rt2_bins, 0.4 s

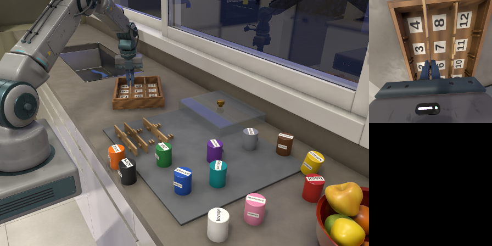R 562 389 62, 1 1 -100, 90 -45 0, 4. Base. Camera 12 -847 563, 49 74 -46, 83 -56 0

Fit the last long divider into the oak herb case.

0 128 129 113 126 130 128 254 128 128 128
